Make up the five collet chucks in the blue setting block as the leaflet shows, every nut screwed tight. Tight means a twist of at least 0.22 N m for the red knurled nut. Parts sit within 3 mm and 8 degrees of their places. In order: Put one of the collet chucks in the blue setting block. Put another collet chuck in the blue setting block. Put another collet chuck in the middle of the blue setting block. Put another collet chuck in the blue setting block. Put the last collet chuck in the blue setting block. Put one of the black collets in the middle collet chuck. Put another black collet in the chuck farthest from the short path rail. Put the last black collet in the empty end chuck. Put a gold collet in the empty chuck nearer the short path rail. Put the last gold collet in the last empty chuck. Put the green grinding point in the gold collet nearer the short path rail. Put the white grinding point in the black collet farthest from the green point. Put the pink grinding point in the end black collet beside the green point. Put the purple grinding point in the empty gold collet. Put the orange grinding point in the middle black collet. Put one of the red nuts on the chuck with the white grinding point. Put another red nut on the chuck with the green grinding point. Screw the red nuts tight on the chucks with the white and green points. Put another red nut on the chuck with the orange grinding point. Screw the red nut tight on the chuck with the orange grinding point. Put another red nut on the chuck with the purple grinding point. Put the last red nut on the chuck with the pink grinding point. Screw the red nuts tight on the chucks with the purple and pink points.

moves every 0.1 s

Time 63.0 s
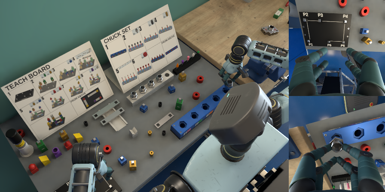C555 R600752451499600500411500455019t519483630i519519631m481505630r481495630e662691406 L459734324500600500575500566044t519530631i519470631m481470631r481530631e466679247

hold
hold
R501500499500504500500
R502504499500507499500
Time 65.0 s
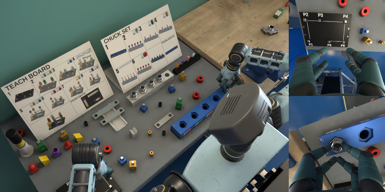C555 R601763451500600500408500461023t518482630i519521631m481507630r481493630e662692407 L459734324500600500575500566044t519530631i519470631m481470631r481530631e467679247

Rt500495500i500505500m500505500r500495500
Rt500482500i500516499m500523500r500477500
Rt500485501i500516500m500523501r500477501
Rt500492500i500508499
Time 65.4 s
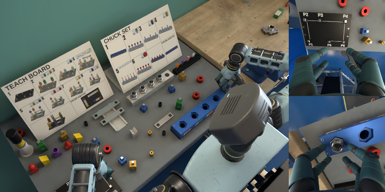C555 R601763451500600500408500461051t518467631i519534631m481525631r481475631e662692407 L459734324500600500575500566044t519530631i519470631m481470631r481530631e466679248

Ri500501500m500510500r500490500
Ri500497500
R501498499t500501500
R501490499
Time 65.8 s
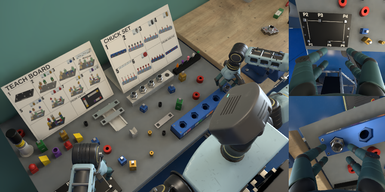C555 R601763451500600500408500461048t518468631i519532631m481532631r481468631e662692407 L459734324500600500575500566044t519530631i519470631m481470631r481530631e466679248

R498480499500501500500
R486470502500506500500
R472468505500511500500
R455476509500517500500
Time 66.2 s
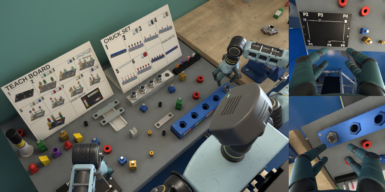C555 R595753452500600500405500469048t518468631i519532631m481532631r481468631e660693410 L459734323500600500575500566044t519530631i519470631m481470631r481530631e466679247

R444488511500522500500
R437498513500526501500e452526544
R435502513501529501500
R435502513501531501500
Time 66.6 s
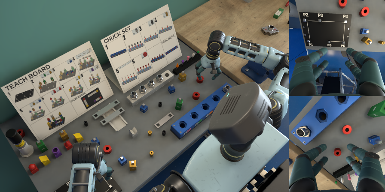C555 R573752457500600499400500501048t518468631i519532631m481532631r481468631e645702424 L459734324500600500575500566044t519530631i519470631m481470631r481530631e466679247

R435502512501532500500
R436503512501532501500
R435503512501531501500
R436503512501530501500
